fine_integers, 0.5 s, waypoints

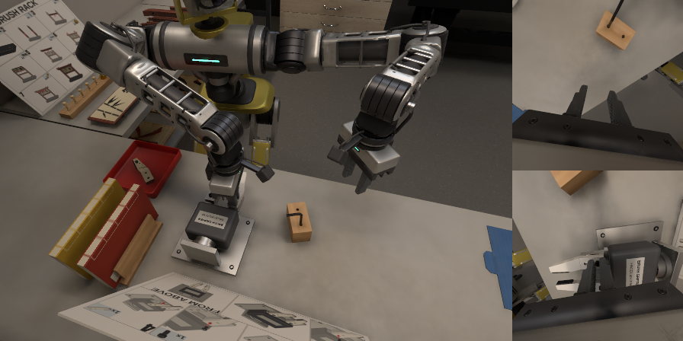R 419 128 83, 0 0 -100, 100 -2 0, 9. L 380 388 152, 0 -1 -100, -84 -54 0, 38. Base. Camera 774 269 638, -62 -14 -77, -18 98 -4
41905,12809,8282,-22448,-21955,73,888,38036,38790,15157,27478,-15116,21,3771,0,0,0

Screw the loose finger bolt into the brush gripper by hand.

41863,12821,8285,-19928,-24269,74,2388,38039,38785,15152,27465,-15143,-7,3771,6,4,0
